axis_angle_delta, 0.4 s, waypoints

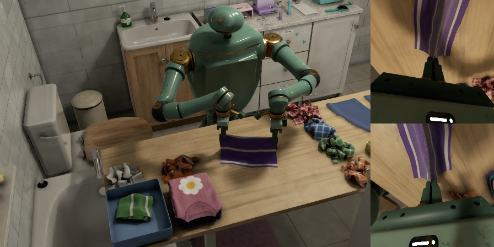R 463 -147 113, 0 1 -100, 91 -42 0, 3. L 561 58 116, 1 0 -100, -91 42 0, 3. Base. Camera 1736 -584 1243, -77 16 -62, 26 96 -7

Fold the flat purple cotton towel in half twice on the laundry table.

right position: 2.5 0.1 4.9; rotation: -0.24 -0.26 0.94 2.1; gripper: 0.5
left position: 1.8 0.0 4.7; rotation: -0.16 -0.15 0.98 1.8; gripper: 0.5
base: 0.0 0.0 0.0
